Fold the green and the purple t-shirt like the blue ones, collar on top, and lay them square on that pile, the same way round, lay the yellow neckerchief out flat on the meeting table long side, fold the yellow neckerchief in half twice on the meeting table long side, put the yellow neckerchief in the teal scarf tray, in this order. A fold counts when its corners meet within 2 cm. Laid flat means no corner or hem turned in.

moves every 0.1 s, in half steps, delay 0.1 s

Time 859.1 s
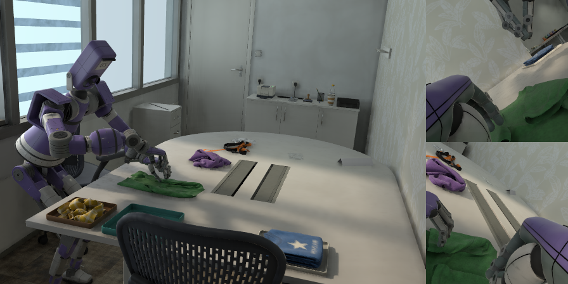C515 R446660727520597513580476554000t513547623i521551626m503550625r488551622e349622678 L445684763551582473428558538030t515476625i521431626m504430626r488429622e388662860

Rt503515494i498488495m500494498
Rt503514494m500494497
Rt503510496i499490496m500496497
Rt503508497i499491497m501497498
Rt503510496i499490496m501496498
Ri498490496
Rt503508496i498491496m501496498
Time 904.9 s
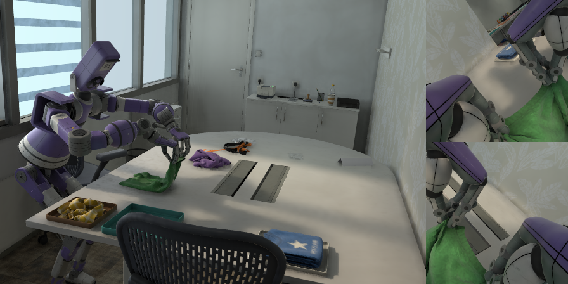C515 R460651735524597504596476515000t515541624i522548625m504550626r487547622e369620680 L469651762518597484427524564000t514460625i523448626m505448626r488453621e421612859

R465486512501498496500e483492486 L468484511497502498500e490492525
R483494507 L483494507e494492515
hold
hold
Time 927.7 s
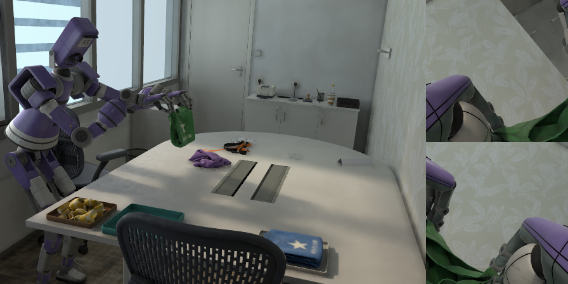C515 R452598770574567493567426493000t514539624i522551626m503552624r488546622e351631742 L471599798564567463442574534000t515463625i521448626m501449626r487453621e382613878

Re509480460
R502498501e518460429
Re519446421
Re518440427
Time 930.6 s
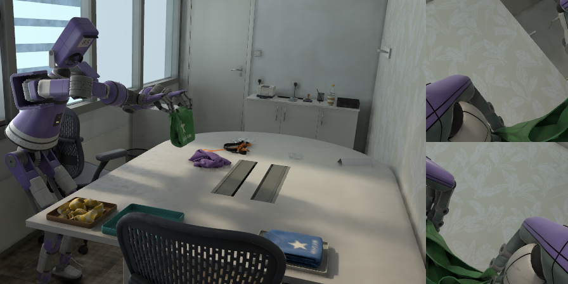C515 R453598769574567493567426493000t514539624i522551626m503551624r488546622e360567712 L471599798564567463442574534000t515463625i521448626m501449626r487453621e382613878

B500492500
B500489500
B500487500
B501485500
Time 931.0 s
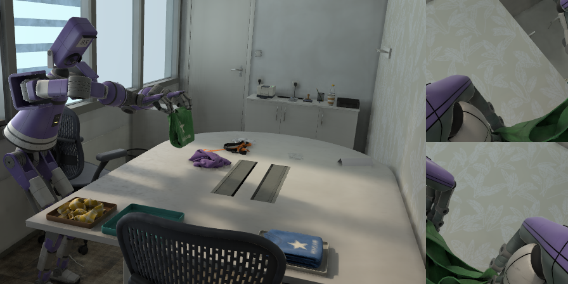C515 R452598766574567493567426493000t514539624i522551626m503551624r488546622e359567709 L471599795564567463442574534000t515463625i521448626m501449626r487453621e381613874

B501484500
B501482500
B500480500
B500479501
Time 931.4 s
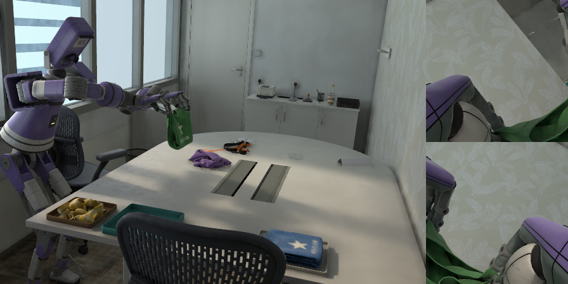C515 R450598759574567493567426493000t514539624i522551626m503551624r488546622e358567702 L469599788564567463442574534000t515463625i521448626m501449626r487453621e379613867

B501477501
B501475500
B501474500
B501473500
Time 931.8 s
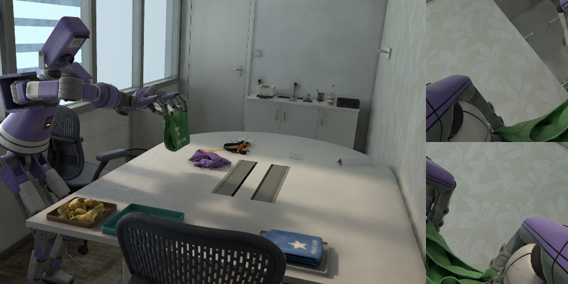C515 R448598751574567493567426493000t514539624i522551626m503551624r488546622e355567692 L466599780564567463442574534000t515463625i521448626m501449626r487453621e376613857

B501471500
B501469500
B501468500
B501467501
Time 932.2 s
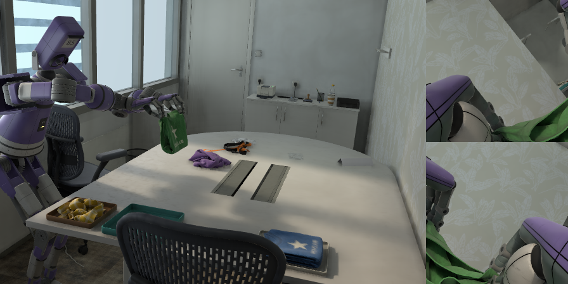C515 R444598737574567493567426493000t514539624i522551626m503551624r488546622e352567680 L463599766564567463442574534000t515463625i521448626m501449626r487453621e373613845

B501466501
B501465500
B502463500
B502463500
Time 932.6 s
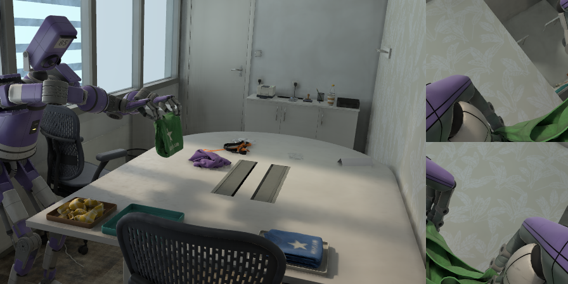C515 R441598723574567493567426493000t514539624i522551626m503551624r488546622e348567665 L459599752564567463442574534000t515463625i521448626m501449626r487453621e370613831

B501462500
B501462500
B501461501
B501461501
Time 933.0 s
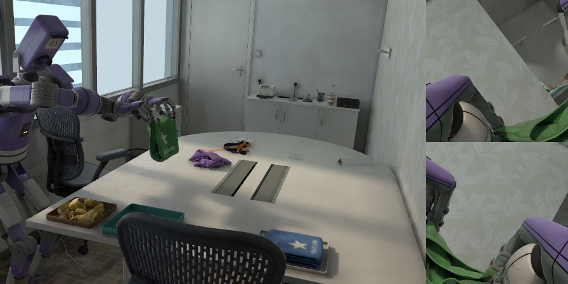C515 R437598706574567493567426493000t514539624i522551626m503551624r488546622e344567649 L455599735564567463442574534000t515463625i521448626m501449626r487453621e366613814

B502461500
B502460500
B501459500
B501460501
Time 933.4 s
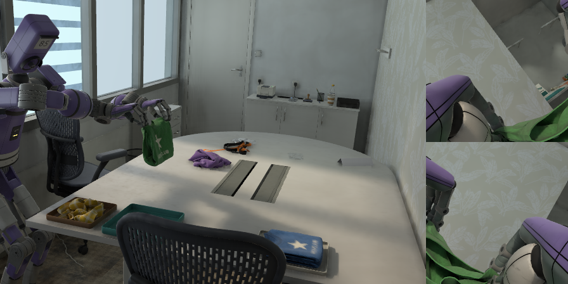C515 R433598690574567493567426493000t514539624i522551626m503551624r488546622e340567632 L451599719564567463442574533000t515463625i521448626m501449626r487453621e361613797

B501460501
B501460500
B502460500
B502460500
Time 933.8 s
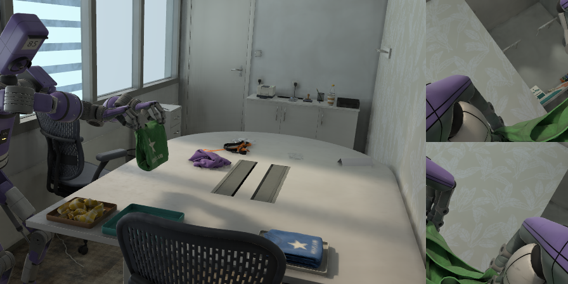C515 R428598672574567493567426493000t514539624i522551626m503551624r488546622e336567615 L447599702565567464442574533000t515463625i521448626m501449626r487453621e357613781

B501461500
B501462500
B501461501
B501463501
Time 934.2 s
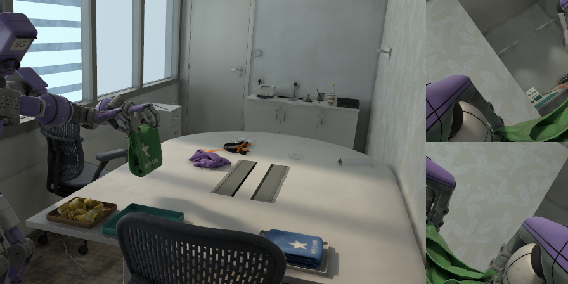C515 R425598657574567493567426493000t514539624i522551626m503551624r488546622e332567598 L443599687565567464442574533000t515463625i521448626m501449626r487453621e353613764

B502464500
B502464500
B501465500
B501466500
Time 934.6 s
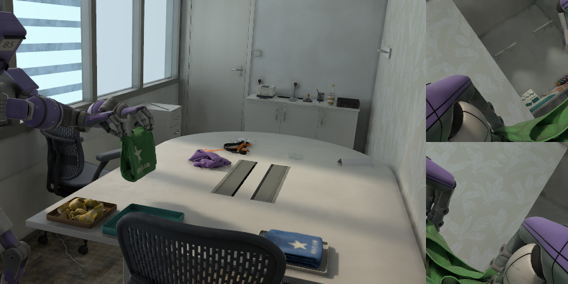C515 R421598640574567493567426494000t514539624i522551626m503551624r488546622e329567583 L439599669565567464442574533000t515463625i521448626m501449626r487453621e349613748

B501468501
B501470501
B501471500
B501471500
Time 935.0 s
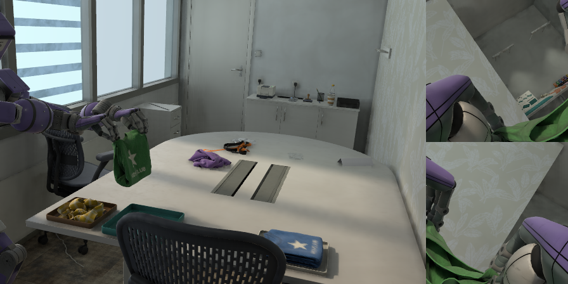C515 R417598628574567493567426494000t514539624i522551626m503551624r488546622e325567569 L436599657565567464442574533000t515463625i521448626m501449626r487453621e345613734

B501472500
B501475500
B501476500
B501478500
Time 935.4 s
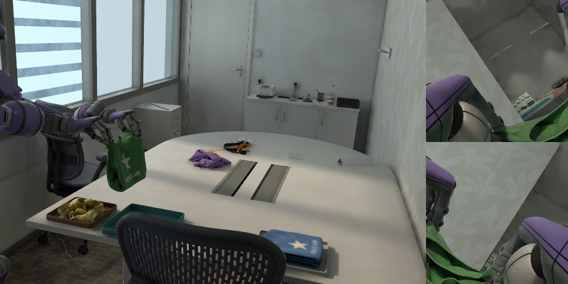C515 R414598614574567493567426494000t514539624i522551626m503551624r488546622e322567557 L433599643565567464442574533000t515463625i521448626m501449626r487453621e342613722

B500479500
B500481501
B501483501
B501485500
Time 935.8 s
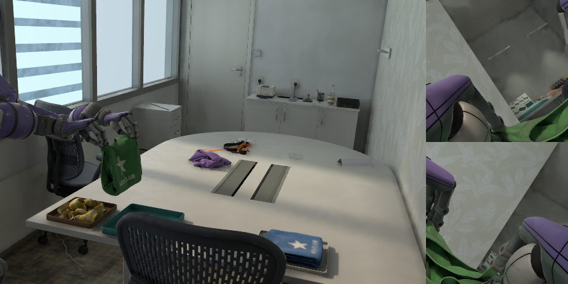C515 R412598606574567493567426494000t514539624i522551626m503551624r488546622e320567548 L430599635565567464442574533000t515463625i521448626m501449626r487453621e340613714

B500487500
B500488500
B500490500
B501493500
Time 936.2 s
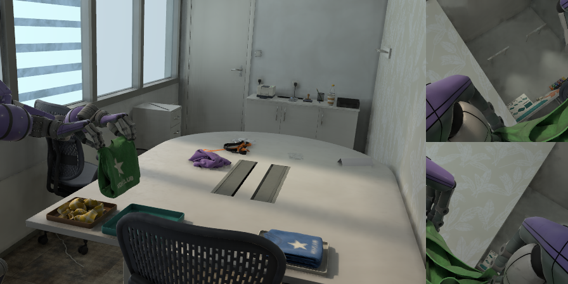C515 R411598600574567493567426494000t514539624i522551626m503551624r488546622e319567542 L429599629565567464442574533000t515463625i521448626m501449626r487453621e339613708

B501495500
B500497500
B500498500
B503496500
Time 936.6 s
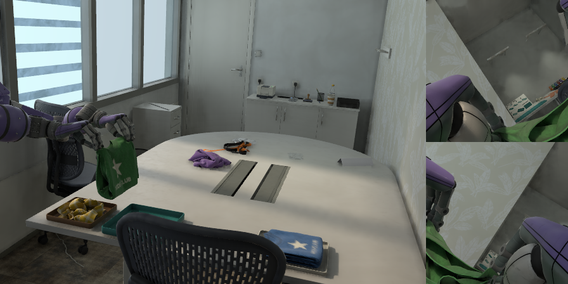C515 R410598597574567493567426494000t514539624i522551626m503551624r488546622e318567540 L429599627565567464442574533000t515463625i521448626m501449626r487453621e338613705

B509491500
B517485500
B525478500
B531472500
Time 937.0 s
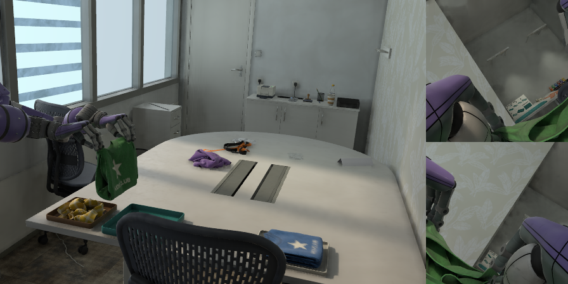C515 R411598595574567493567426494000t514539624i522551626m503551624r488546622e321567535 L430598624565567464442574533000t515463625i521448626m501449626r487453621e341613701

B535469500
B538467499
B537467499
B536467500
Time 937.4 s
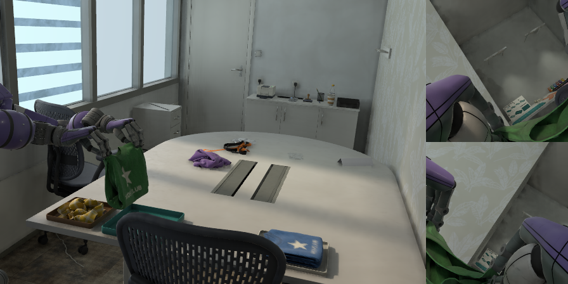C515 R424598576574567493567426494000t514539624i522551626m503551624r488546622e332567519 L442599605565567464442574533000t515463625i521448626m501449626r487453621e352613684

B532471500
B528476500
B522481500
B515487500
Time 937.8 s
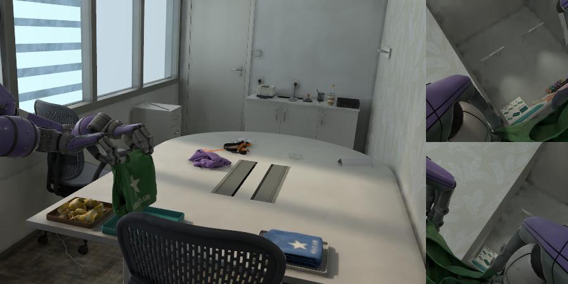C515 R434599559574567493567426493000t514539624i522551626m503551624r488546622e342567502 L453599588565567464442574533000t515463625i521448626m501449626r487453621e362613668

B507494500
B506498501
B516500505
B531500509
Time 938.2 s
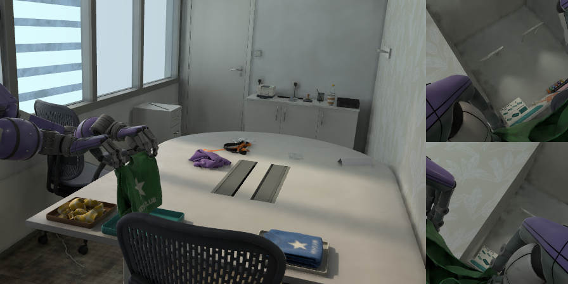C515 R437598555574567493567426494000t514539624i522551626m503551624r488546622e346567497 L456598584565567464442574533000t515463625i521448626m501449626r487453621e366613663

B545499513
B555498516
B558498517
B557499516
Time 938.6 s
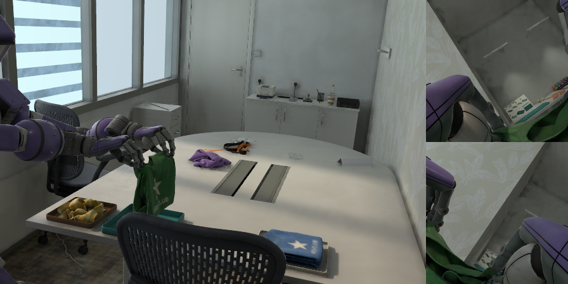C515 R452598556574567496567426496000t514539624i522551626m503551624r488546622e366567495 L470599586566567466441574531000t515463625i521448626m501449626r487453621e380613661

B552499515
B544499513
B532499510
B518500505
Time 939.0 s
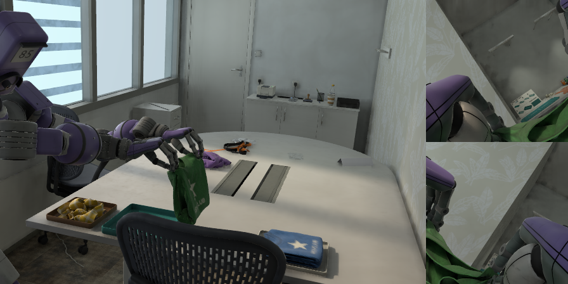C515 R480599558574567500567426499000t514539624i522551626m503551624r488546622e393567493 L496599589567567469439574528000t515463625i521448626m501449626r487453621e399613659

B508500503
B510499505
B521498511
B535497517
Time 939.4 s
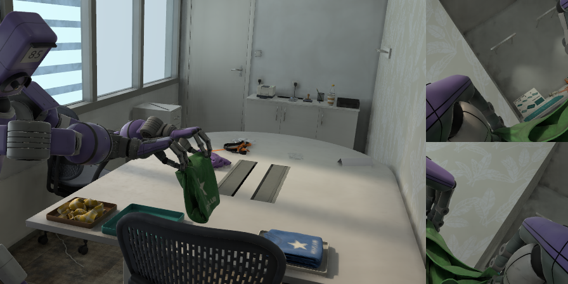C515 R485598559574567501567426500000t514539624i522551626m503551624r488546622e400567493 L501598590568567470439574527000t515463625i521448626m501449626r487453621e404613659

B547496522
B556495526
B560495528
B564495530
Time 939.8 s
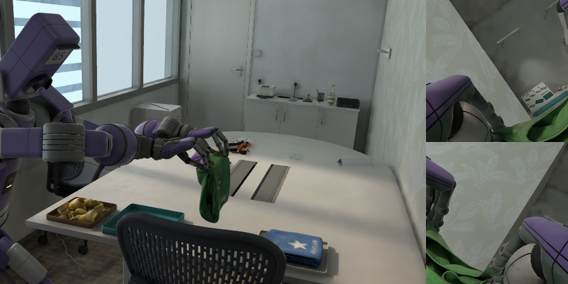C515 R505598565574567505567426505000t514539624i522551626m503551624r488546622e423567493 L518599597570567475437574523000t515463625i521448626m501449626r487453621e416613660

B563495530
B559495529
B553496526
B543497521
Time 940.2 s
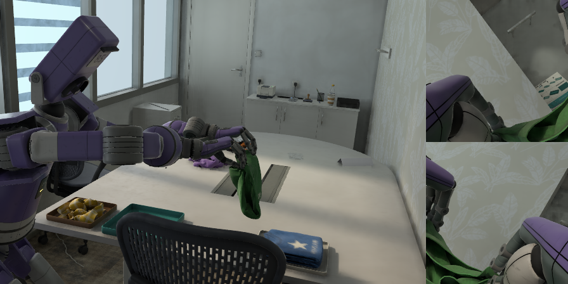C515 R532599575573567512566426511000t514539624i522551626m503551624r488546622e457567497 L543599608572567481435574517000t515463625i521448626m501449626r487453621e435613662

B534497516
B521498510
B509499505
hold
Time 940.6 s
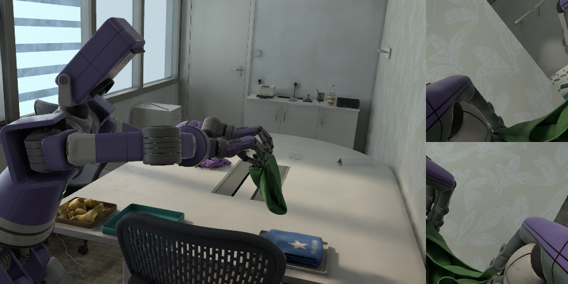C515 R547599582572567516566426514000t514539624i522551626m503551624r488546622e476567500 L556599616572567485434574514000t515463625i521448626m501449626r487453621e445613664

hold
hold
hold
hold
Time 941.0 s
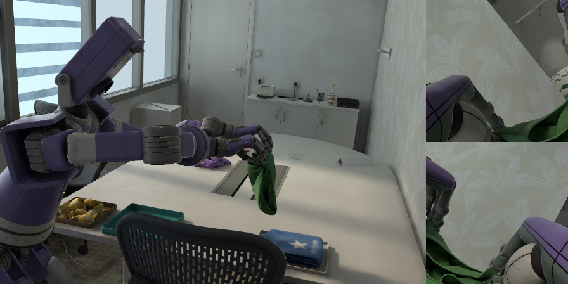C515 R546598583572567516565426514000t514539624i522551626m503551624r488546622e477567500 L555598616573567485434574514000t515463625i521448626m501449626r487453621e445613664

hold
hold
hold
hold
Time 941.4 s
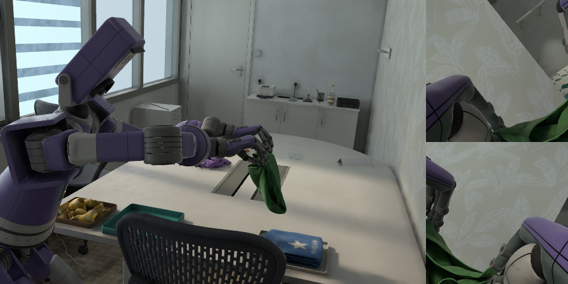C515 R547598583572567516566426514000t514539624i522551626m503551624r488546622e477567500 L555599616573567485434574514000t515463625i521448626m501449626r487453621e445613664

hold
hold
hold
hold
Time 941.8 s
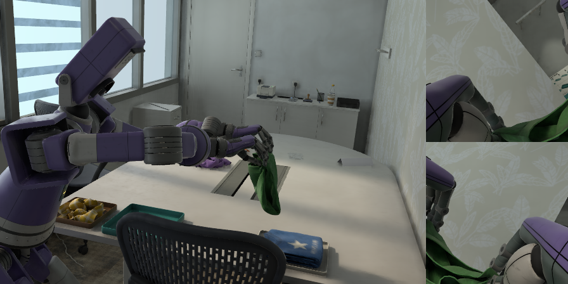C515 R547598583572567516566426514000t514539624i522551626m503551624r488546622e477567500 L556599616573567485434574514000t515463625i521448626m501449626r487453621e446613664

hold
hold
hold
hold
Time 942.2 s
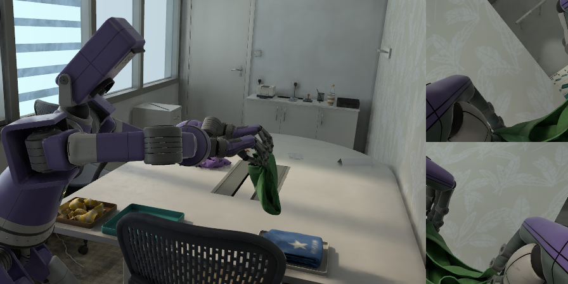C515 R547598583572567516566426514000t514539624i522551626m503551624r488546622e477567500 L556599616573567485434574514000t515463625i521448626m501449626r487453621e446613664

hold
hold
hold
hold
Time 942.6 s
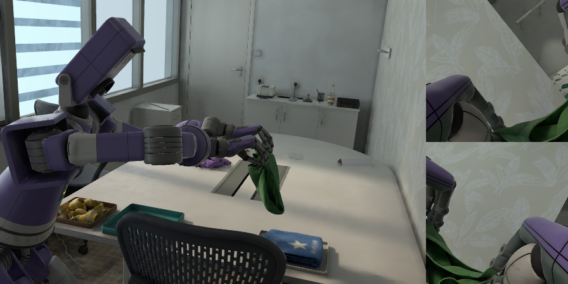C515 R547598583572567516566426514000t514539624i522551626m503551624r488546622e477567500 L556599616573567485434574514000t515463625i521448626m501449626r487453621e446613664

hold
hold
hold
hold
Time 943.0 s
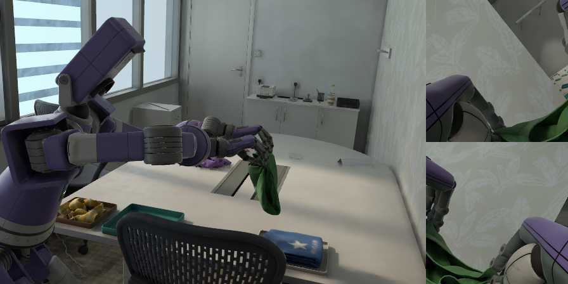C515 R547598583572567516566426514000t514539624i522551626m503551624r488546622e477567500 L556599616573567485434574514000t515463625i521448626m501449626r487453621e446613664

B503500499
B504500499
hold
hold
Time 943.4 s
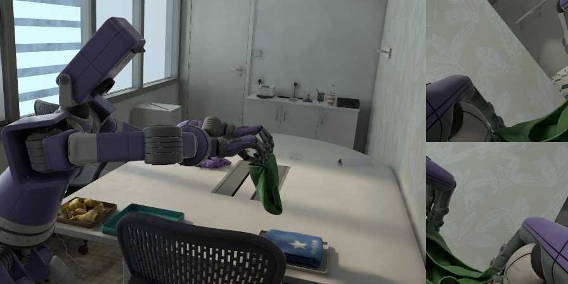C515 R548598583572567516566426514000t514539624i522551626m503551624r488546622e478567500 L556598616573567485434574514000t515463625i521448626m501449626r487453621e447613664

B501500500
hold
B501500500
B502500499
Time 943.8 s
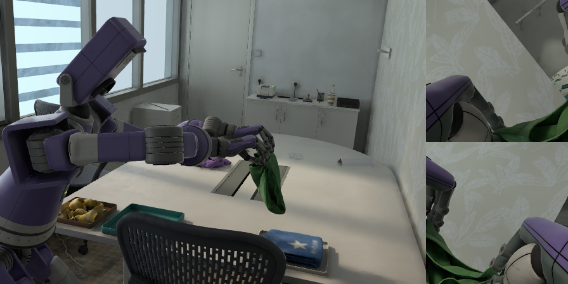C515 R548598583572567516565426514000t514539624i522551626m503551624r488546622e478567500 L557598616573567485434574514000t515463625i521448626m501449626r487453621e447613664

B503500499
B503500500
B503500500
B503500499
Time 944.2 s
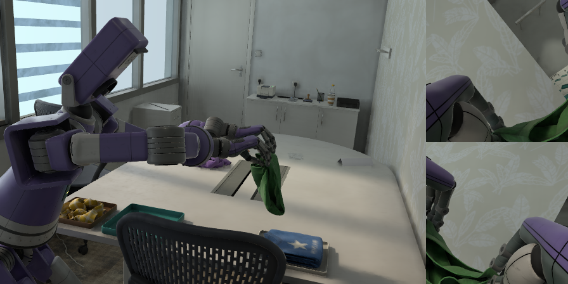C515 R549598582572567516566426514000t514539624i522551626m503551624r488546622e479567500 L558599616573567485434574514000t515463625i521448626m501449626r487453621e448613664

B503500499
B504500499
B504500499
B504500499
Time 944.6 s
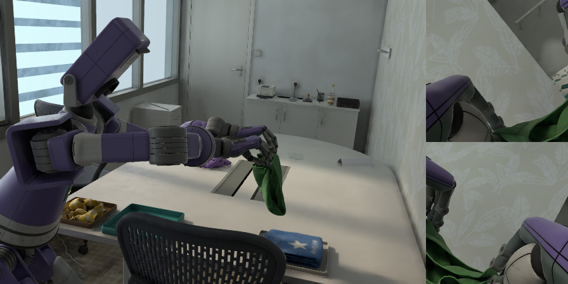C515 R551598582573567516566426514000t514539624i522551626m503551624r488546622e480567500 L560598615573567485434574514000t515463625i521448626m501449626r487453621e450613664

B505499499
B505499499
B505500499
B505500499
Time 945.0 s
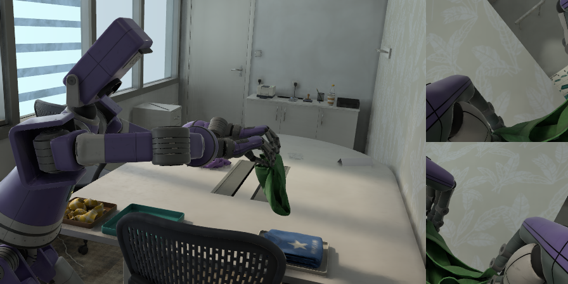C515 R553598581573567515566426514000t514539624i522551626m503551624r488546622e482567499 L562599615572567485434574514000t515463625i521448626m501449626r487453621e452613663

B505500499
B505500499
B499500500
hold
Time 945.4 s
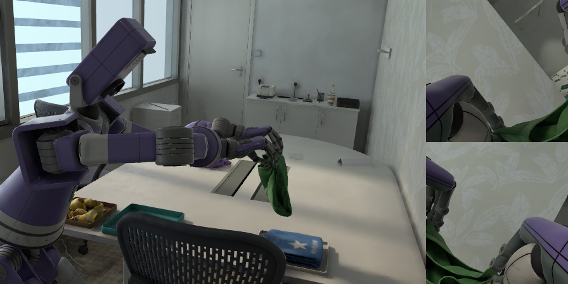C515 R555598581573567515566426514000t514539624i522551626m503551624r488546622e484567499 L564599614572567484434574515000t515463625i521448626m501449626r487453621e455613663

hold
hold
hold
hold
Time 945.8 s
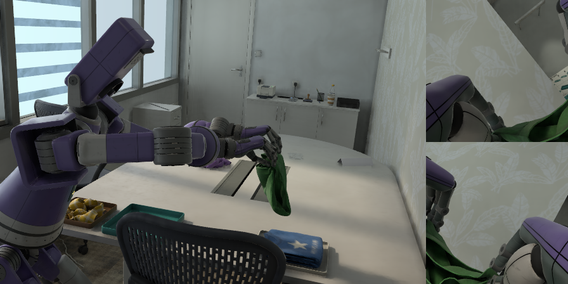C515 R554598581573567515566426514000t514539624i522551626m503551624r488546622e483567499 L563598614573567484435574515000t515463625i521448626m501449626r487453621e454613663

hold
hold
hold
hold
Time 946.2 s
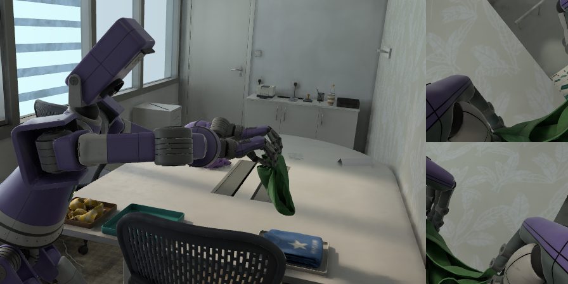C515 R554598581573567515566426514000t514539624i522551626m503551624r488546622e483567499 L563598614572567484435574515000t515463625i521448626m501449626r487453621e454613663

hold
hold
hold
hold
